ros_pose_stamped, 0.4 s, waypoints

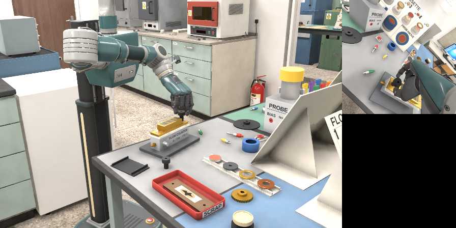R 450 -66 114, 0 0 -100, 100 -10 0, 17, tips 12 25 124, 20 69 125, 7 45 69, -10 42 61, -22 41 55. Base. Camera 1084 -1032 524, -54 77 -34, 82 57 -2
pose: {position: {x: 0.4504, y: -0.0662, z: 0.1135}, orientation: {x: 0.740, y: 0.673, z: 0.000, w: 0.000}}
gripper: {position: 0.0172}
thumb: {thumb_x: 0.0116, thumb_y: 0.0245, thumb_z: 0.1241}
index: {index_x: 0.0198, index_y: 0.0689, index_z: 0.1247}
middle: {middle_x: 0.0067, middle_y: 0.0445, middle_z: 0.0692}
ring: {ring_x: -0.0097, ring_y: 0.0420, ring_z: 0.0614}
little: {little_x: -0.0217, little_y: 0.0412, little_z: 0.0554}
base: {forward: 0.0000, left: 0.0000, turn_left: 0.000}

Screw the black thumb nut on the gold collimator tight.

pose: {position: {x: 0.4504, y: -0.0663, z: 0.1132}, orientation: {x: 0.740, y: 0.673, z: 0.000, w: 0.000}}
gripper: {position: 0.0000}
thumb: {thumb_x: 0.0031, thumb_y: 0.0373, thumb_z: 0.1235}
index: {index_x: 0.0285, index_y: 0.0556, index_z: 0.1230}
middle: {middle_x: 0.0067, middle_y: 0.0445, middle_z: 0.0683}
ring: {ring_x: -0.0098, ring_y: 0.0420, ring_z: 0.0607}
little: {little_x: -0.0210, little_y: 0.0413, little_z: 0.0546}
